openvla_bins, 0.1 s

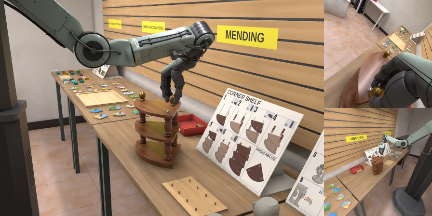R 40 -36 1153, 0 96 29, -56 -24 79, 19, tips 19 37 148, 30 74 150, 8 76 149, -13 52 68. Base. Camera 576, 0 -96 -29

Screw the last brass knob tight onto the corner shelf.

125 130 132 128 120 126 11 128 127 128 128 128 128 128 129 128 128 128 128 128 128 128
